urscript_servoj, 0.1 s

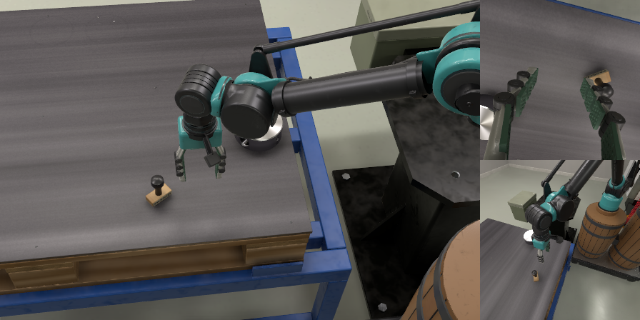R joints -64 45 122 0 90 64, 536 638 274, 0 0 -100, 0 100 0, 64. Camera -293 711 1439, 59 -11 -80, -13 -99 4
servoj([-1.1226, 0.7885, 2.1271, -0.0014, 1.5692, 1.1228])
rq_move(114)

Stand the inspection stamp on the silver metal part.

servoj([-1.1298, 0.8393, 2.0802, -0.0015, 1.5697, 1.1300])
